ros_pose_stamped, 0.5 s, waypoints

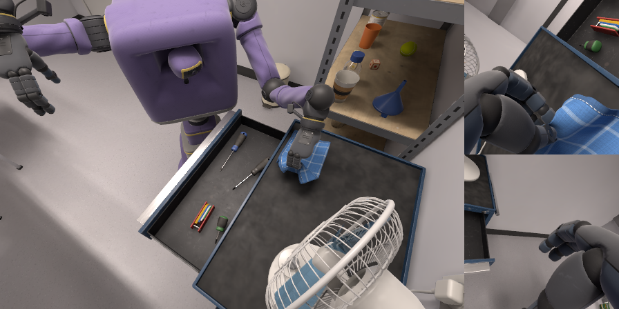R 438 -280 477, 0 0 -100, 100 0 0, 83, tips 17 -11 104, 26 92 107, 7 92 107. L 600 285 194, 17 7 -98, -70 71 -7, 0, tips 17 -31 106, 26 -45 106, 7 -45 106. Camera 903 47 772, -55 8 -83, 22 97 -6
right_pose: {position: {x: 0.4381, y: -0.2800, z: 0.4768}, orientation: {x: 0.707, y: 0.707, z: 0.001, w: 0.000}}
right_gripper: {position: 0.0826}
right_thumb: {thumb_x: 0.0167, thumb_y: -0.0108, thumb_z: 0.1042}
right_index: {index_x: 0.0263, index_y: 0.0918, index_z: 0.1066}
right_middle: {middle_x: 0.0072, middle_y: 0.0918, middle_z: 0.1066}
left_pose: {position: {x: 0.5996, y: 0.2846, z: 0.1944}, orientation: {x: -0.384, y: 0.919, z: -0.001, w: 0.091}}
left_gripper: {position: 0.0000}
left_thumb: {thumb_x: 0.0168, thumb_y: -0.0311, thumb_z: 0.1056}
left_index: {index_x: 0.0263, index_y: -0.0451, index_z: 0.1065}
left_middle: {middle_x: 0.0072, middle_y: -0.0451, middle_z: 0.1065}

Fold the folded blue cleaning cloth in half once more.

right_pose: {position: {x: 0.4379, y: -0.2799, z: 0.4767}, orientation: {x: 0.707, y: 0.707, z: 0.001, w: 0.000}}
left_pose: {position: {x: 0.5350, y: 0.3291, z: 0.2020}, orientation: {x: -0.373, y: 0.914, z: -0.004, w: 0.157}}
left_thumb: {thumb_x: 0.0168, thumb_y: -0.0320, thumb_z: 0.1050}
left_index: {index_x: 0.0263, index_y: -0.0433, index_z: 0.1063}
left_middle: {middle_x: 0.0072, middle_y: -0.0437, middle_z: 0.1057}
